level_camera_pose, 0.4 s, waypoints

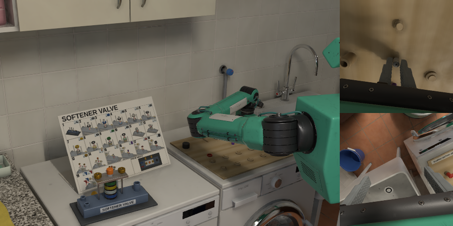R 821 653 1759, 0 100 0, -97 0 -26, 110. L 370 835 1845, 0 100 0, 47 0 -89, 16. Base. Camera 869, 1 37 93, 100 -2 0
R705663690500600500403500474110 L592709711500600500547500411016 B500500500

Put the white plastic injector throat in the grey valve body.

L592708711500600500547500412001
